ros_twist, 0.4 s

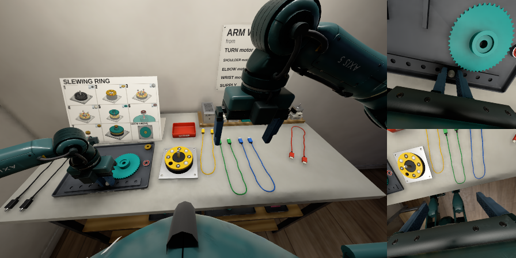R 327 -133 255, 0 0 -100, 0 -100 0, 110. L 358 292 24, 0 0 -100, 4 -100 0, 22. Base. Camera 113 -5 479, 75 -4 -66, -6 -100 0

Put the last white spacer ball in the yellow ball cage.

right_twist: {linear: {x: 0.000, y: 0.000, z: 0.000}, angular: {x: 0.00, y: 0.00, z: 0.00}}
right_gripper: {position: 0.110}
left_twist: {linear: {x: 0.000, y: 0.000, z: 0.000}, angular: {x: 0.00, y: 0.00, z: 0.00}}
left_gripper: {position: 0.009}
cmd_vel: {linear: {x: 0.000, y: 0.000}, angular: {z: 0.000}}
